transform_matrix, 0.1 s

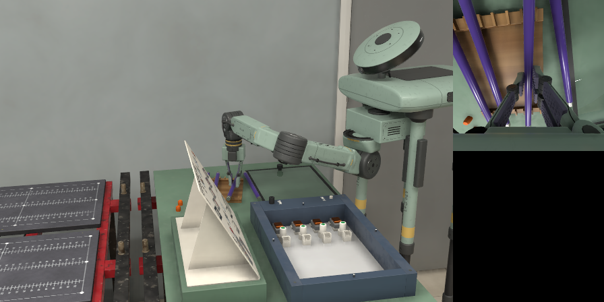R 596 -293 860, 0 0 -100, -83 55 0, 15. Base. Camera 1448 1579 1675, -38 -87 -32, -91 41 -2
matrix: -0.551 -0.834 0.000 0.596 -0.834 0.551 -0.002 -0.293 0.002 -0.001 -1.000 0.860; gripper: 0.015
base: 0.000 0.000 0.000

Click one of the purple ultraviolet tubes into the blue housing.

matrix: -0.551 -0.835 0.000 0.596 -0.835 0.551 -0.003 -0.293 0.002 -0.001 -1.000 0.886; gripper: 0.000
